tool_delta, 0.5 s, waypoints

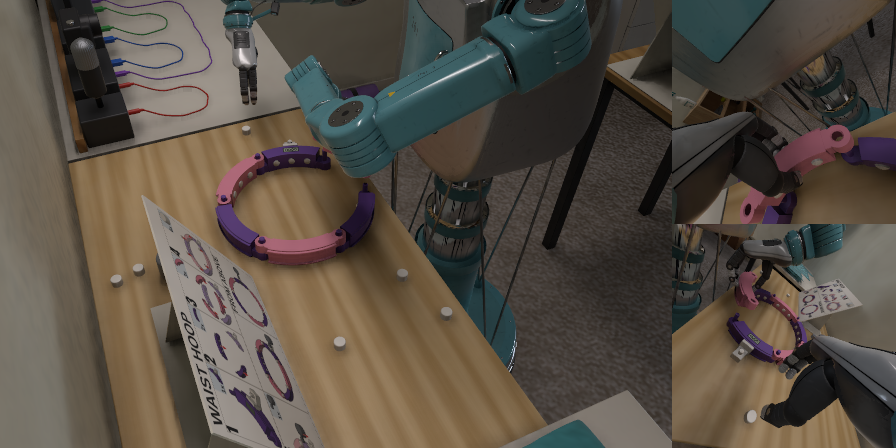R -192 770 1215, 0 100 1, 10 1 -100, 53, tips 15 13 125, 21 80 125, 4 81 126. L 30 801 1044, -5 100 0, -75 -4 -66, 28, tips 15 -24 125, 21 -67 126, 5 -67 125. Base. Camera 897, 0 70 71, 100 0 0

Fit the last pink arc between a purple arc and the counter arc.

R500500500500500500499t500500500i500500500m500500500 L499489526499499505485t501484496i499512497m499505498 B500500500
